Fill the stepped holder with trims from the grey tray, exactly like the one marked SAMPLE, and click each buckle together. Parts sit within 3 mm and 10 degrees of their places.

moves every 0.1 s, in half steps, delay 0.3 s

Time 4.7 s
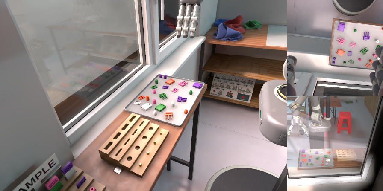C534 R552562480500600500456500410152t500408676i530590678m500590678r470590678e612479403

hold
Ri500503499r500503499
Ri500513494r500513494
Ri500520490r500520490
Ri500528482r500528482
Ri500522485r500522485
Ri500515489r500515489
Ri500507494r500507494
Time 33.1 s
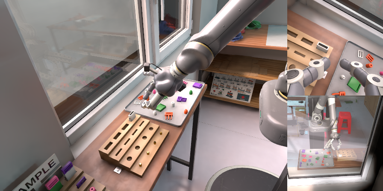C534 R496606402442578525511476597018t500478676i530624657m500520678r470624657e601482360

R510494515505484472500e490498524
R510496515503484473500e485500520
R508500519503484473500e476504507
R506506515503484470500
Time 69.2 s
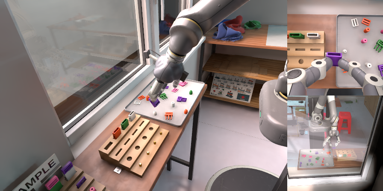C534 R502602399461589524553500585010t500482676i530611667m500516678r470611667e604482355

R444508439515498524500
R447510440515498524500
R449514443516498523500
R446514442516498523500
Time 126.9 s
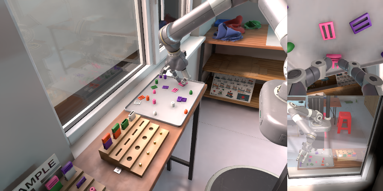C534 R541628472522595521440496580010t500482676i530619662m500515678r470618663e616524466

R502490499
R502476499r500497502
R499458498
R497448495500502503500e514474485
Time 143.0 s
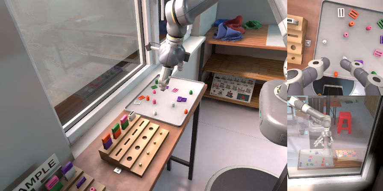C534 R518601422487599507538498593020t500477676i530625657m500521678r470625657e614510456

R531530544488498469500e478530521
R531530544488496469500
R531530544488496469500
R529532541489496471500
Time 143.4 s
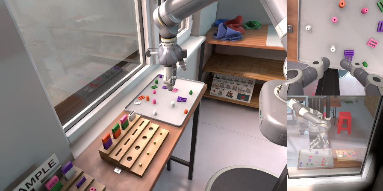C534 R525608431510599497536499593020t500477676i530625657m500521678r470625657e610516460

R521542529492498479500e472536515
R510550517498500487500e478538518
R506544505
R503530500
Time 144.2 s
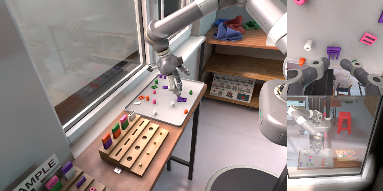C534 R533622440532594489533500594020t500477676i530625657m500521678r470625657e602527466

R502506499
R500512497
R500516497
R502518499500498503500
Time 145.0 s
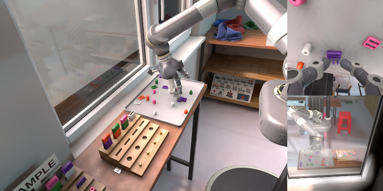C534 R533627440532594489533500595020t500477676i530625657m500521678r470625657e602530467

R501504502
R500504500
R500502500
hold
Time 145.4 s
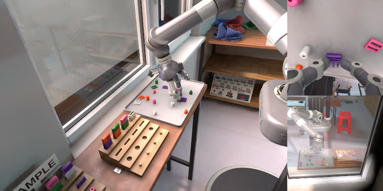C534 R533629440532594489533500594020t500477676i530625657m500521678r470625657e602531467

Rt500504500m500496500
Rm500495500
Rt500504500m500495500
Rt500504500m500494500
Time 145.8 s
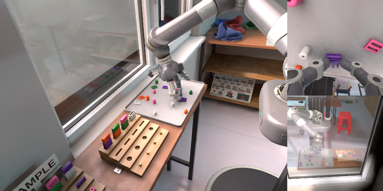C534 R533629440532594489533500594019t500478676i530625657m500520678r470625657e602531467

Rt500504500m500494499
Rt500504500m500494500
Rt500499500m500497500
Rt500503499i500498502m500494498r500498502
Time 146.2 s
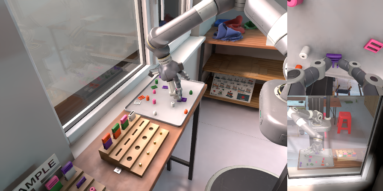C534 R533629440532594489533500594010t500482676i530625657m500515679r470625657e602531467

Ri500494505r500495504
R500500500i500493506r500494505
R499490498r500495504
R500476497i500494504r500494505
R500456497501500502500i500495504r500494505e513476491
R497442495502500506500e518468487
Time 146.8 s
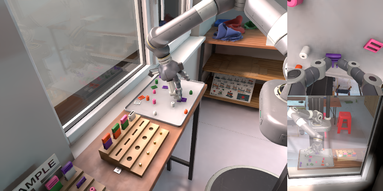C534 R533628440532594489533500594010t500481676i530619662m500515679r470620661e602530467

R487446485505502514500i500496503r500499501e524466485
R480458472510502520500i500498501r500501499e527468486
R478468466513502525500e529474489
R476472466513502528500i500499501r500501499
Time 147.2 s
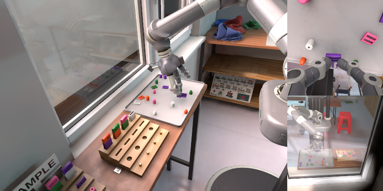C534 R532618439528595490533500594010t500481676i530614666m500515679r470614666e606523464

R477476467510504527500
R478476469510504527500
R478474469513502528500i500500499
R477474467513502528500
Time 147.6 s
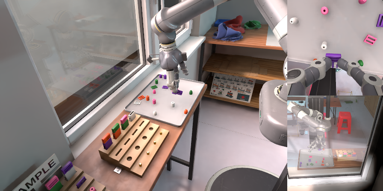C534 R527611432509600499535498594010t500481676i530612667m500514679r470612667e612518462

R477476465510502527500
R477478467511504526500i500499500e515480487
R476478470513504528500e510478483
R475480469513502528500
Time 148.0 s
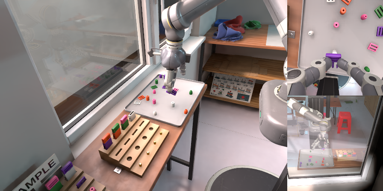C534 R521606425488599509538496593009t500481676i530611667m500514679r470612667e616512458

R475484469513502528500
R472486468511502529500
R471494469511502529500
R469500471513502528500e475474469
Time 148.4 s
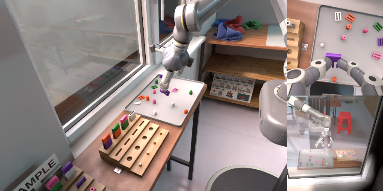C534 R515601418469593519541495591009t500482676i530610667m500514678r470612667e617506452

R466502470513502528500e466476466
R466504470513504528500e459474460
R467504472511504526500e454476457
R467502472513502528500e447480457
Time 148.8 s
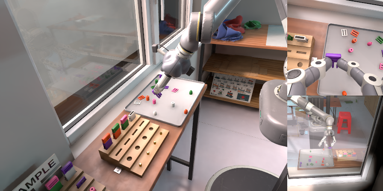C534 R507600412451582528543495590009t500482676i530610667m500514678r470612667e612500445

R467502472513502528500
R466502473513502528500
R465502471513504528500
R465502471511504529500e416516465
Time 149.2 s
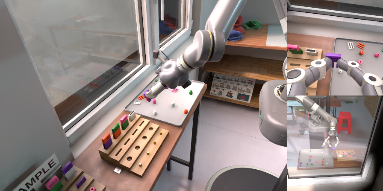C534 R499600405436567536546496589009t500482676i530610667m500514678r470612667e599495435

R463502472513502528500e412528470
R465506476513502528500e409536466
R475518479511502522500e416542472
R484530484508502514500
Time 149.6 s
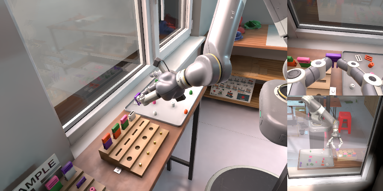C534 R491600399424549543549499587009t500482676i530610667m500514678r470612667e581498427

R493532493503502508500
R498526497
R502514499
hold
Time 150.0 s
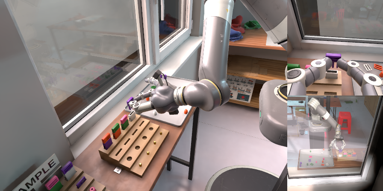C534 R486605395419535547550500587009t500482676i530610667m500514678r470612667e566507423

hold
hold
R500500500501498502500
R501504502501498504500
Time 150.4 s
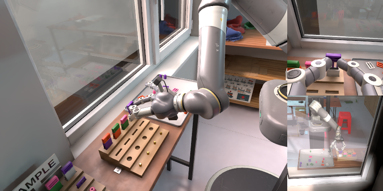C534 R486607395419534547550500587009t500482676i530610667m500514678r470612667e564508423

R501506502
R501504502
R501502502
R500504500
hold
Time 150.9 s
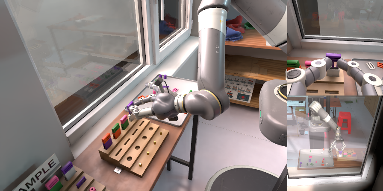C534 R486608395418533546549500587009t500482676i530610667m500514678r470612667e563509423

hold
hold
hold
hold
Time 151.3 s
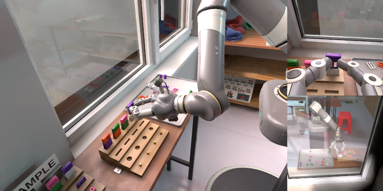C534 R486609395418533547549500587009t500482676i530610667m500514678r470612667e563510423

R503502500
hold
R500504500
R500504500
R500504500
hold
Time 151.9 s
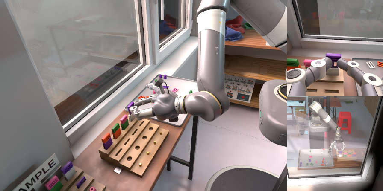C534 R486609395418533547549500587009t500482676i530610667m500514678r470612667e563510423

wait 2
R500500500
R500504500501498502500
R500506500
R500506503500500500500
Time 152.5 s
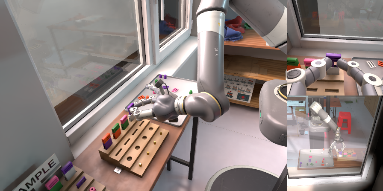C534 R486610395418533547549500587009t500482676i530610667m500514678r470612667e562511423

R498508501
R500510500
R500510500e492512506
R502510499e492512506
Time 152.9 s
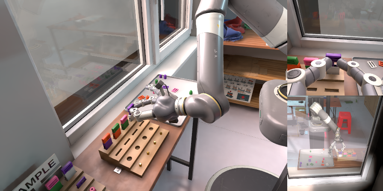C534 R486611395417532546549500587009t500482676i530610667m500514678r470612667e561512423

R500508500
R500506500
R500504500
hold
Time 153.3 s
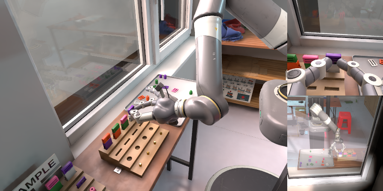C534 R486613395417532546549500587009t500482676i530610667m500514678r470612667e559514424

R498502501
hold
hold
hold
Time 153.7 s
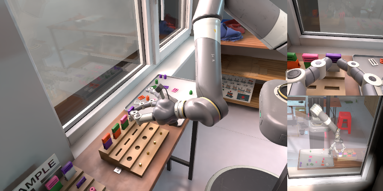C534 R486614395417532546549500587009t500482676i530610667m500514678r470612667e559515424

Rt500502499i500502499m500497498r500505496
Rt500500499i500506496m500500499
Rt500498500i500513491m500504500r500512490
Rt500497500i500513490m500505500
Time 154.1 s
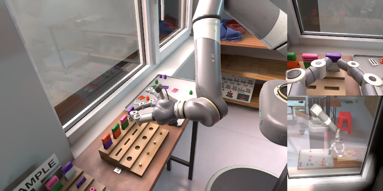C534 R486614395417532546549500587009t500482676i530610667m500514678r470612667e559515424

Ri500508494m500505500
Ri500504497m500503500r500505496
Rr500504496
Rr500503497
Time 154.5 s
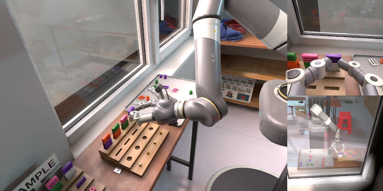C534 R486614395417532546549500587014t500480676i530622659m500517678r470621661e559515424

R502496499
R503488498
R504482499
R503476500
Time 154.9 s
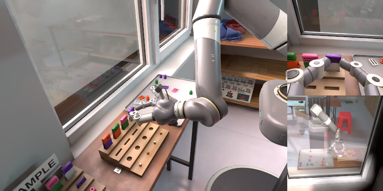C534 R486614395417532546549500587017t500479676i530625657m500519678r470625657e559515424

R497474500t500502499m500498499r500499501
R496480501t500504499i500497503m500496499r500495505
R494488502t500505500i500499500m500496500r500500501
R492496503i500500499m500497501e503504508
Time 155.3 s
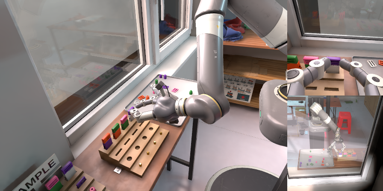C534 R486610395417532546549500587017t500479676i530625657m500519678r470625656e562510423

R494500502t500504501i500502498m500497501
R497504502t500505500m500496500
Rt500505500m500495500
R500502500t500506500m500495500
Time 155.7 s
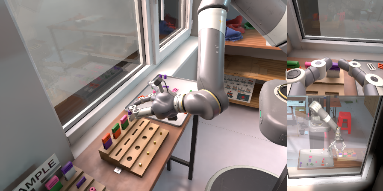C534 R485608395417532546549500587009t500483676i530623658m500515678r470624658e564510424

Rt500505500m500495500
Rt500502499i500499501m500498499
Rt500504499i500495505m500494498r500499501
R501502502i500493506r500496503
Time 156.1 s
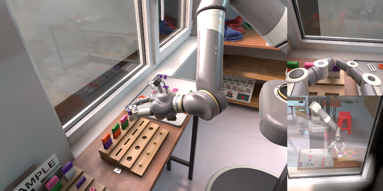C534 R485608396417532546549500587000t500488676i530625656m500510678r470623658e563510424

R501504502t500504499i500493506r500495504
R500504500i500495504
Ri500495504r500494504
R500502500r500494504
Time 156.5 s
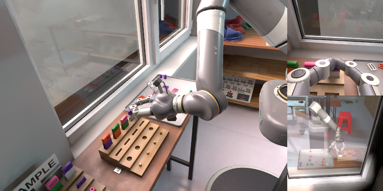C534 R485609396417532546549500587000t500490676i530619662m500509678r470619661e563511424

R500502500i500497502r500494504
R500504500r500496503
R500504500i500499501
R500504500i500497502
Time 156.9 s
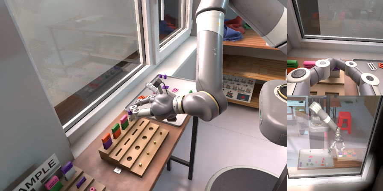C534 R485609396417532546549500587000t500490676i530614666m500509678r470613666e562511424

R501506502i500498501
R501506502i500501499
R500506500i500499500
R500508500
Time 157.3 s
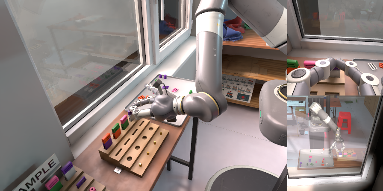C534 R485610396417532546549501587000t500490676i530611668m500509678r470611668e562512424

hold
R501510502m500494498
R501512502
hold
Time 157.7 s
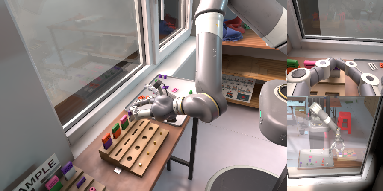C534 R485610395417531546549501587000t500490676i530610668m500509678r470611668e561512424

hold
R501504502
R501496502
R503488500t500500499i500504498m500497498r500503498
R503478498t500498499i500510493m500500499r500509493
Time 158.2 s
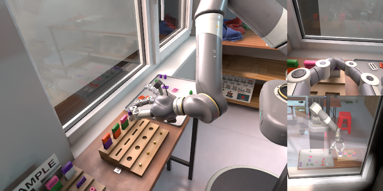C534 R485610395417531546549501587000t500490676i530610668m500510679r470611668e561512424

R507474495t500488500i500512491m500510500r500513490e519480499
R508474494t500488500i500510492m500511500r500511491e519480499
R505484497
R503496498
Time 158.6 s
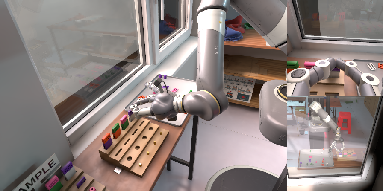C534 R485607395417532546549501587000t500488676i530616664m500510678r470616664e565508423

hold
hold
R502482503499500498500
R505468507496502498500
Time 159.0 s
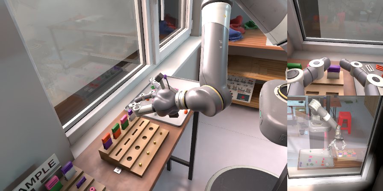C534 R486604394417532546549500587019t500478676i530625657m500520678r470624657e567506422

R511474519487508495500
R515488531480514492500e555474522
R516492540476516490500t500501500e561476527
R519492543475516489500e567474525
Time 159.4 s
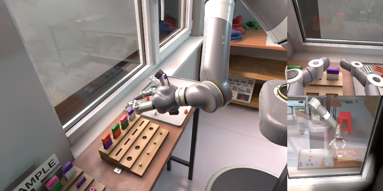C534 R487600395418534546550502587020t500477676i530625657m500520678r470624657e574501423

R520492542475514489500e566476524
R519494540475514489500e566482524
R519494540473516490500e564488523
R521494539473516490500m500499500e562494525
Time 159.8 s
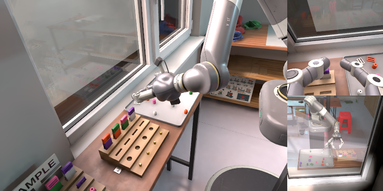C534 R492598404427549548561514578019t500478676i530625657m500520678r470624657e588495428

R522494541475516489500e560498528
R520494542475516489500e557504531
R519492543474516491500e553508533
R519494543473516490500e550514535
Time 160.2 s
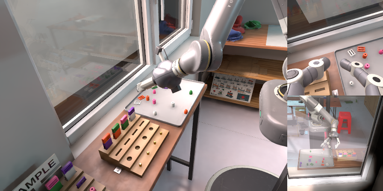C534 R496597413438564545571523566019t500478676i530625657m500520678r470624657e602493434

R519494543475516489500e546518536
R520494542475516489500t500501500e542520534
R521494544475516489500e540522535
R520496545475516489500e534526537
